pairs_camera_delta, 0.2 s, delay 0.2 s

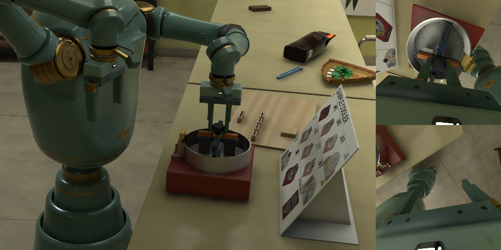R -194 -43 1472, -5 91 42, -39 37 -84, 110. L 85 1 1738, -4 90 42, -99 -8 7, 34. Base. Camera 897, 5 -91 -42

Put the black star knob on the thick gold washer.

R: position x=+0 y=+0 z=+0 | L: position x=-1 y=+3 z=+0 rotation rx=-2.4 ry=+45.1 rz=+21.4 grip=-34 | base forward=+0 left=+0 turn_left=+0.0
